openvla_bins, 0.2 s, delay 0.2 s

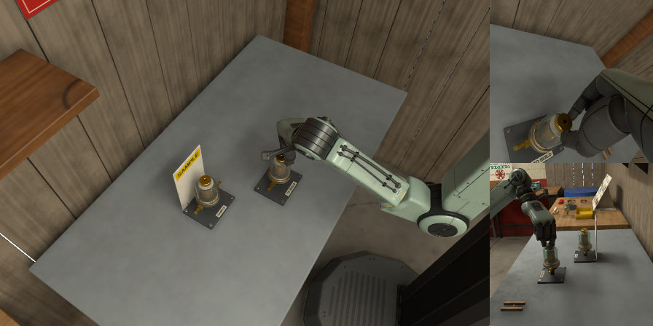R 110 -18 1029, 1 56 83, -12 -82 56, 7, tips 17 41 148, 20 79 149, 8 54 76, -13 52 68. Camera 974, 0 -57 -82

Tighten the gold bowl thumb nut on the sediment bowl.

128 128 128 128 128 128 23 128 127 128 128 129 128 128 128 128 128 128 128
